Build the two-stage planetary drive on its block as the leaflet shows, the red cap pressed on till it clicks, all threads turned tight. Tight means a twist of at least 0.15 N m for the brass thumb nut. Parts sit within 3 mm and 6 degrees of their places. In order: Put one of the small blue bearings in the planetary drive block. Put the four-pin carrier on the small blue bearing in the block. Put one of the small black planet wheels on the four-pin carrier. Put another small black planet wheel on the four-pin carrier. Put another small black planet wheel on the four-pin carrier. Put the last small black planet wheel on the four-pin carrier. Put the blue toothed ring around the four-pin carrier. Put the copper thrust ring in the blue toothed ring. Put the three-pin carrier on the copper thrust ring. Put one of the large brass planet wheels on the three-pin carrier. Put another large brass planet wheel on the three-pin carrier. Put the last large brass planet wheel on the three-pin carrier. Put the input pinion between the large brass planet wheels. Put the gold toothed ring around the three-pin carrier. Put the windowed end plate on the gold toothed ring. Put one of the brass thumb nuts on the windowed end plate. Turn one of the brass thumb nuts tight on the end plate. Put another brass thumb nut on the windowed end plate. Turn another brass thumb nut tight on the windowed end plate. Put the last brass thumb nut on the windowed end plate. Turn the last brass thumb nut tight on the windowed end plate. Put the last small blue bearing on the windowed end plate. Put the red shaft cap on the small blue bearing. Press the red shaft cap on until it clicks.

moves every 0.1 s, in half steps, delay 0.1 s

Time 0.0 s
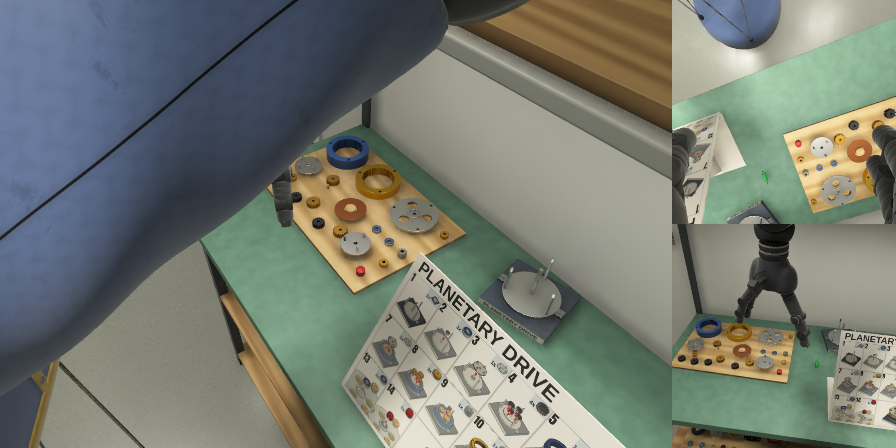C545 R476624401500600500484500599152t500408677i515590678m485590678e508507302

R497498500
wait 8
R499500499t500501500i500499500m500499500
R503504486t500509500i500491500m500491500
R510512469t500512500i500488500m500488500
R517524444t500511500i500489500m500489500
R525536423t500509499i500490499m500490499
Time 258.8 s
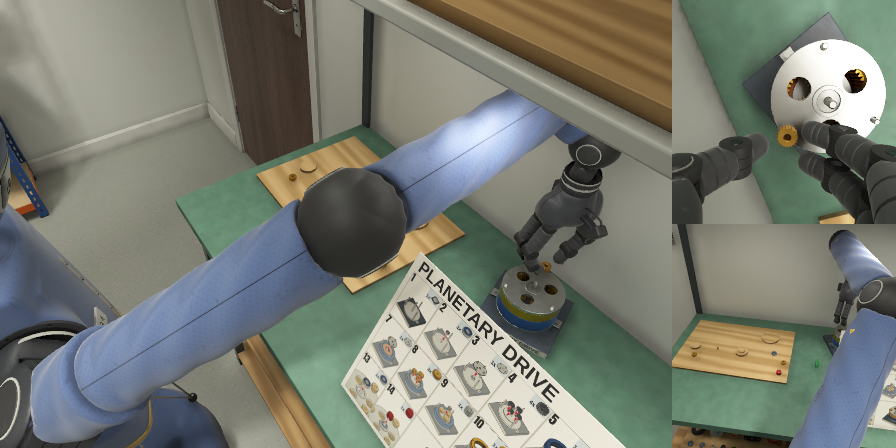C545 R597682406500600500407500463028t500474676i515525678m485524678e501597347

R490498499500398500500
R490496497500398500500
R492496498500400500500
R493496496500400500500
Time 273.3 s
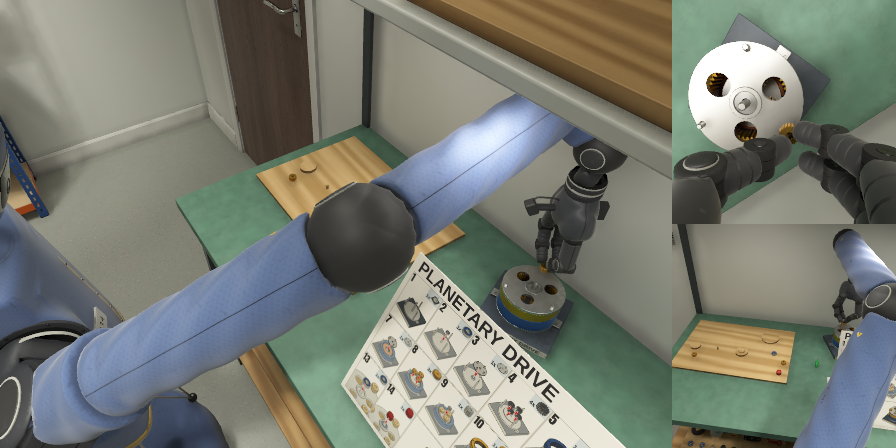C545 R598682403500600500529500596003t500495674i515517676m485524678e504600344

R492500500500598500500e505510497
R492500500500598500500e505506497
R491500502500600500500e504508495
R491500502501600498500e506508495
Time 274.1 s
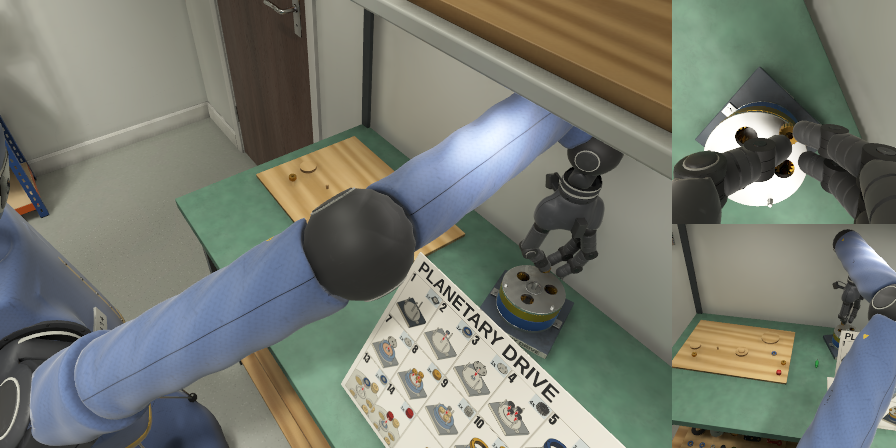C545 R596683403500600500599500487003t500496674i515517676m485524678e503599341

R497500503501552498500
hold
hold
Rt500509496i500491497
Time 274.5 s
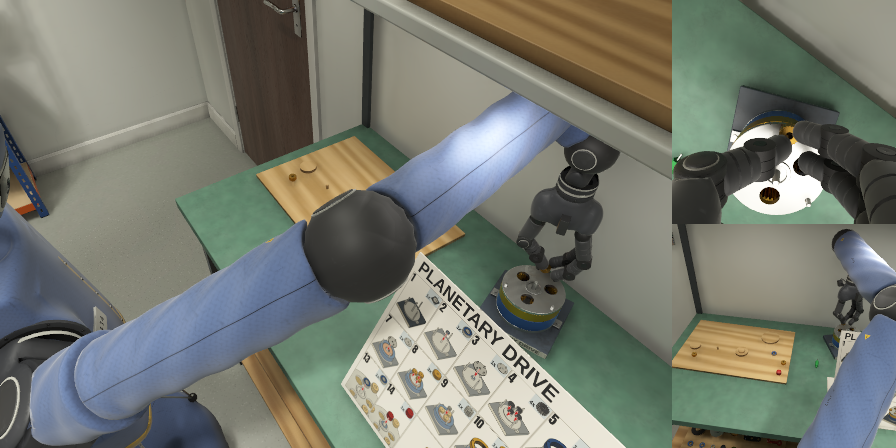C545 R595683403500600500590500457003t500495674i515517676m485524678e504599340

Rt500504498i500496499
Rt500499500i500501500
Rt500498500i500502500m500502500
Rt500497500i500504500m500504500
R498500499500494500500t500496500i500505500m500505500
R501498498500462500500t500484502i500508501m500507500
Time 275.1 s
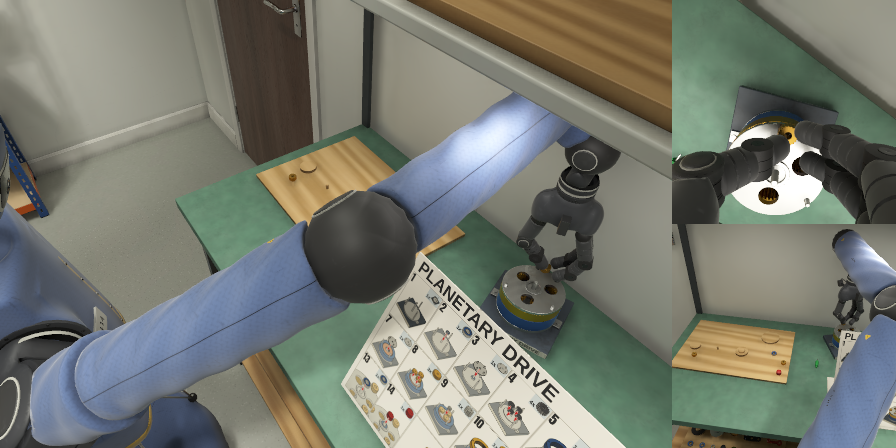C545 R595683403500600500591500458008t500493673i515520676m485527678e504599340

R501498498500426500500t500478503i500506501m500503500e490488520
R501498498500406500500t500476503i500502501m500499500
R501494498498404499500t500490501m500495500
R505494497498404499500t500499501m500494500
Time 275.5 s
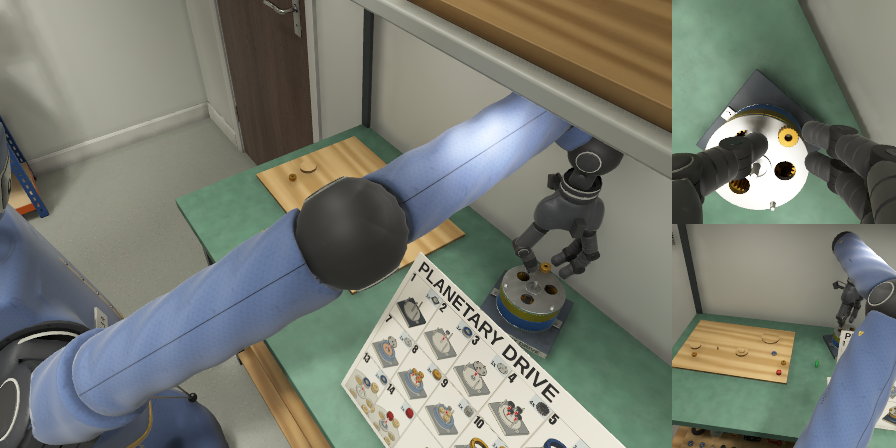C545 R596683403500600500599500517034t500470677i515525677m485529678e501596343

R504498499500402500500t500504500
R504500501500402500500
R501496502500404500500
R501496504500404500500
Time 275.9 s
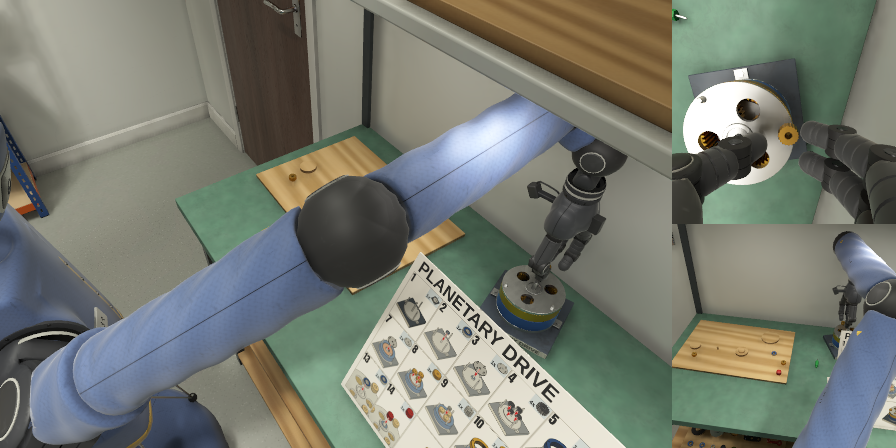C545 R598683403500600500564500577028t500473677i515524678m485525678e502597344

R502496507500402500500
R502496507498402499500
R500496506498404499500
R498496506500404500500
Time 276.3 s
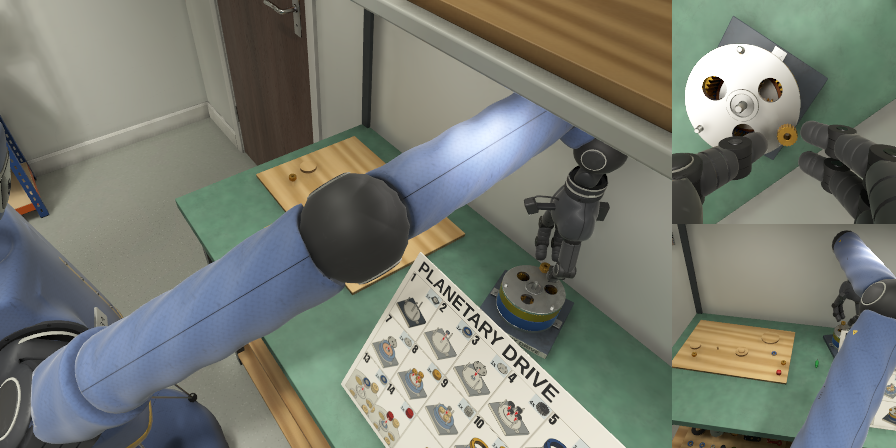C545 R599683404500600500498500600028t500474677i515524678m485525678e502598346

R498498506500404500500
R496498505500402500500
R496498507498400499500
R494496506500398500500
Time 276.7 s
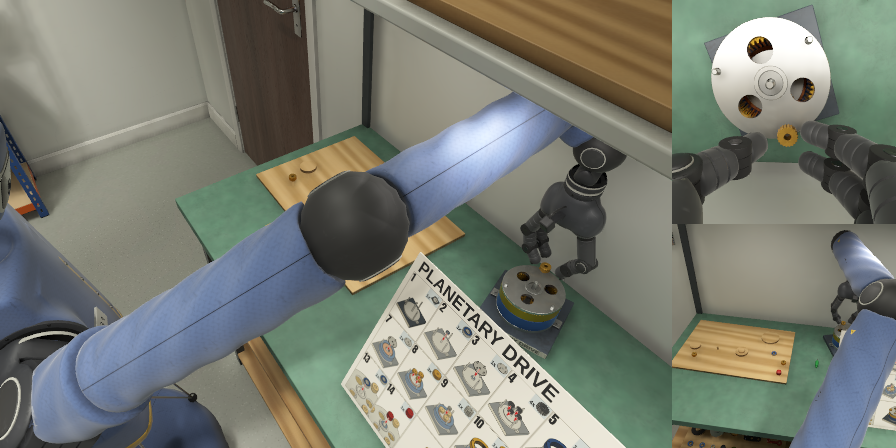C545 R599683405500600500433500574028t500474677i515524678m485525678e502598347

R494496506500398500500
R493496504500400500500
R493496504498400499500
R491496503500398500500
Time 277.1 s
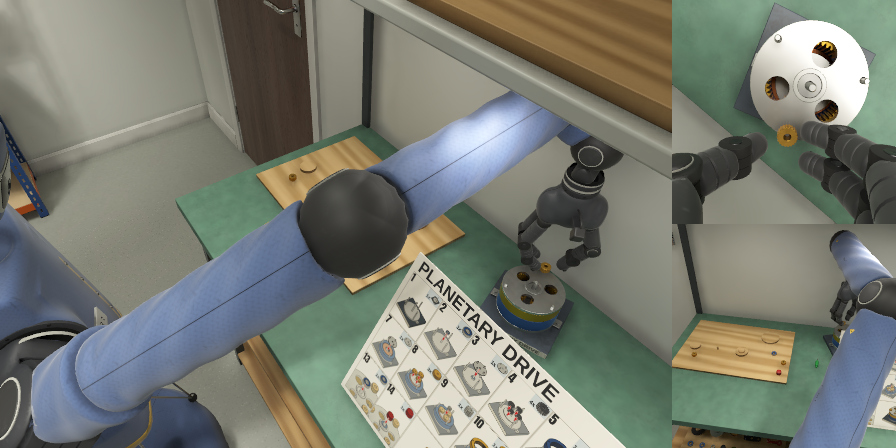C545 R598683406500600500401500510028t500474677i515524678m485525678e502597347

R491498503500398500500
R491498502500400500500
R490496499500400500500
R490496499500398500500
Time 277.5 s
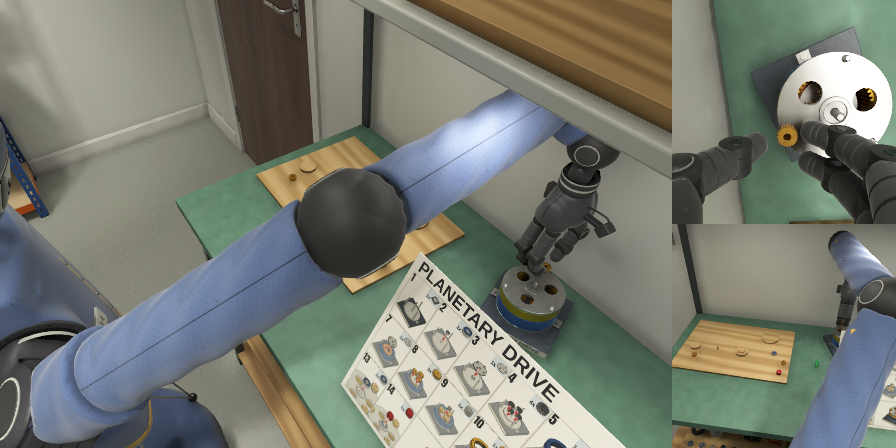C545 R596683406500600500419500441028t500474677i515524678m485525678e501596346

R490496497500398500500
R492496498500400500500
R493496496500400500500
R494498494500400500500
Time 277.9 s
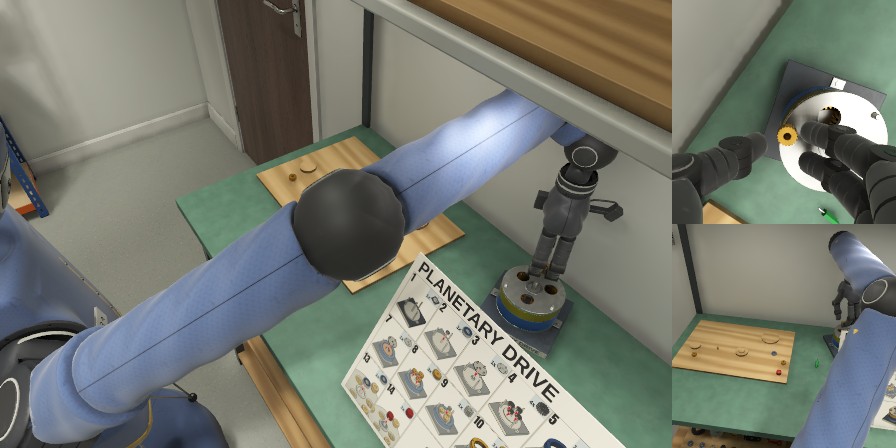C545 R595683406500600500480500402028t500474677i515524678m485525678e500595344

R494498494500402500500
R495496494500402500500
R497496495500402500500
R497496495498410499500
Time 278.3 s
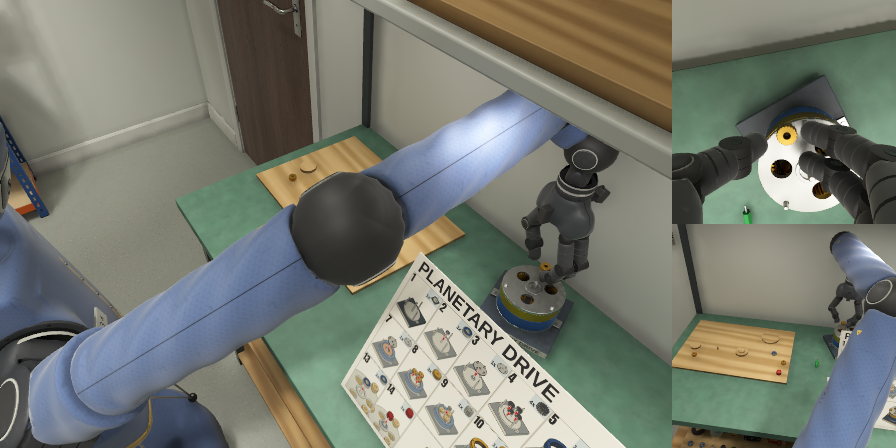C545 R595683404500600500550500413028t500474677i515524678m485525678e500595343

R499498498498442499500
R498496501500478500500
hold
hold
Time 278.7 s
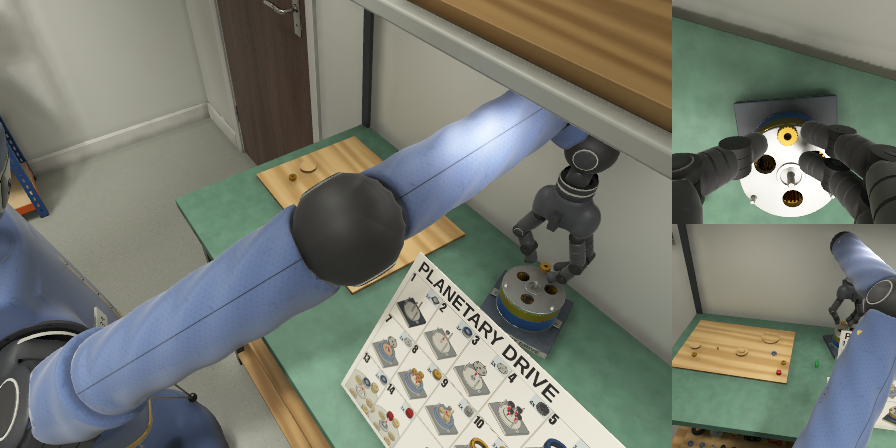C545 R595683404500600500570500429028t500474677i515524678m485525678e500595343

Rt500505501i500496501
Rt500510498i500491497
Rt500510498i500491497
Rt500511497i500491497
Rt500510498i500491497
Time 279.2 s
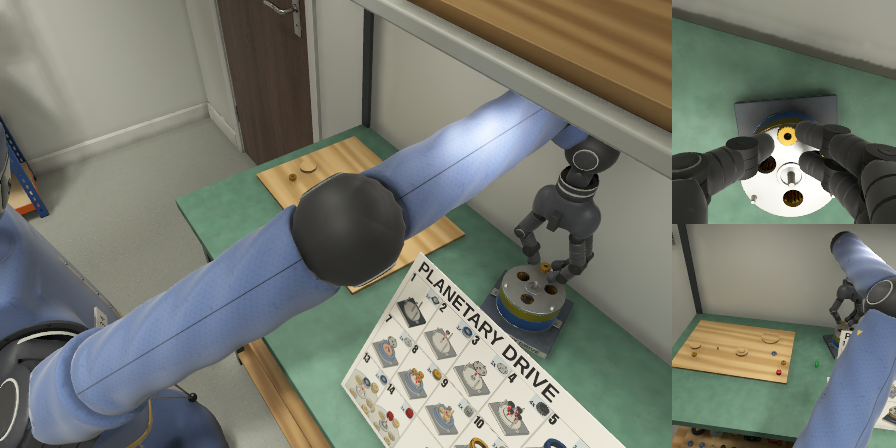C545 R595683404500600500570500428015t500483675i515517675m485525678e500595343

Rt500509498i500492497
R496498501t500509497i500492497
Rt500509497
Rt500509497
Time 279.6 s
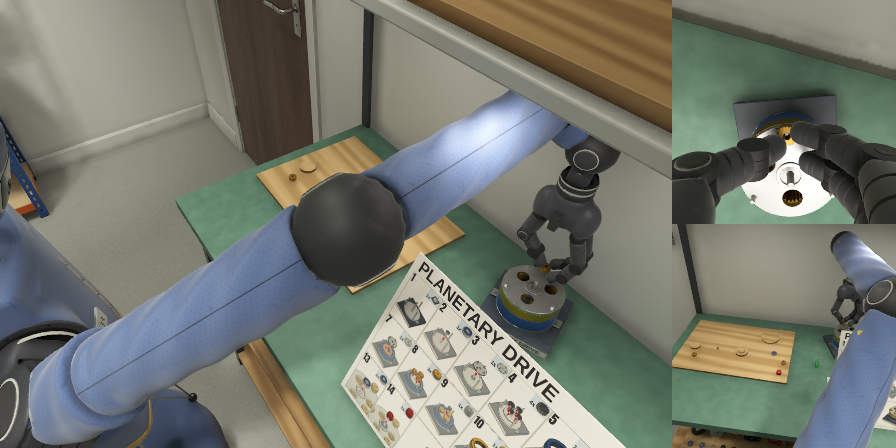C545 R595683404500600500570500428004t500493673i515515675m485525678e500595343

Rt500508498
Rt500508497
Rt500509496
R498500499500506500500t500510495
R498500501500542500500
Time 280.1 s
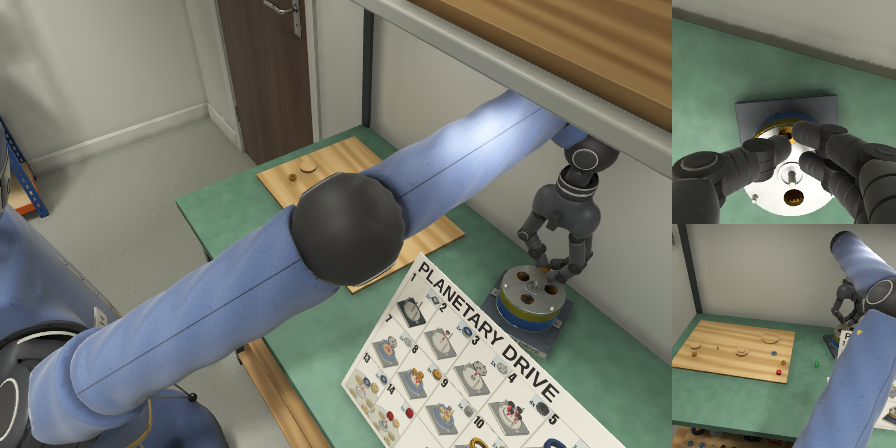C545 R595683404500600500569500427003t500495673i515516676m485525678e500595343

R496500505500582500500
R498500506500600500500
R499500504500600500500e517522505
R499500504500600500500t500507496e510514509
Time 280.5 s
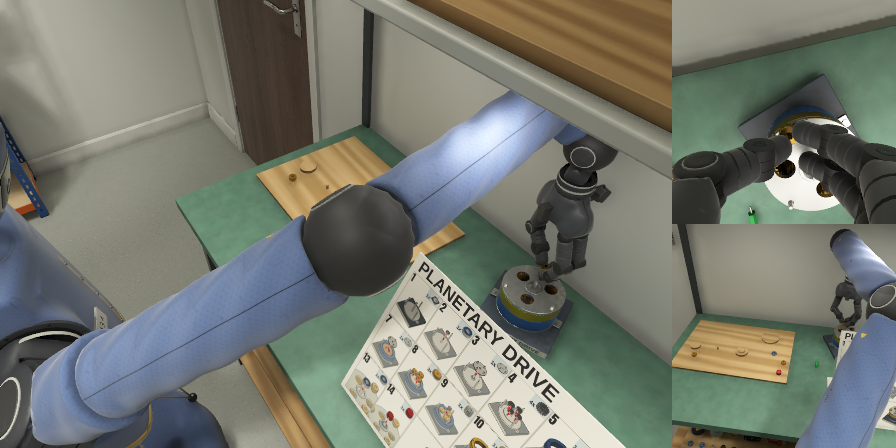C545 R595682405500600500512500401002t500495673i515516676m485525678e503599342

R501500504500602500500t500508495e506510514
R501500502500602500500e505510516
R501500502500602500500e505510516
R501500502500604500500e505512516
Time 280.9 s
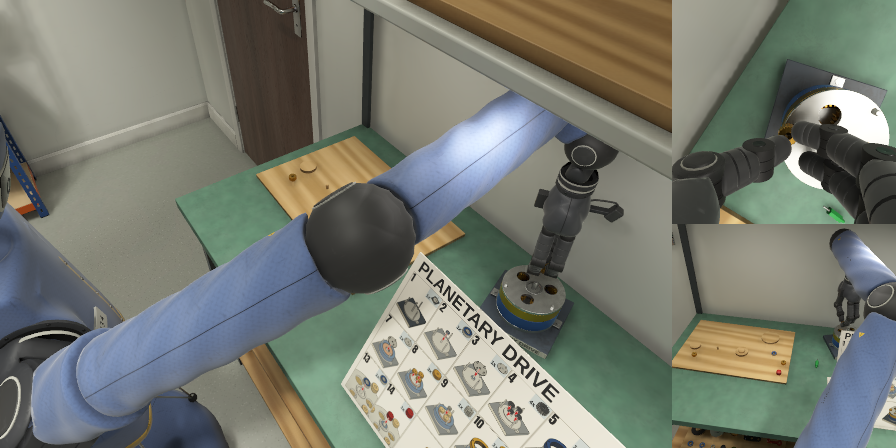C545 R596683406500600500443500418003t500495673i515516676m485525678e504599344

R502500501500604500500e506512514
R502500499500602500500e506512514
R502500499500602500500e506510514
R503500497500602500500e507510512
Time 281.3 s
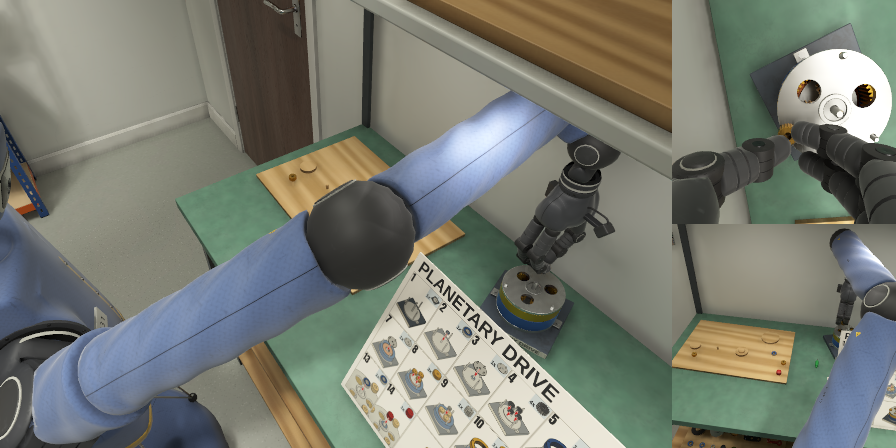C545 R597683407500600501403500478003t500495673i515516675m485525678e504600346

R501500496500604500500e507510511
R501500496500604500500e507512511
R499500496500602500500e507510511
R500500494500602500500e506510508
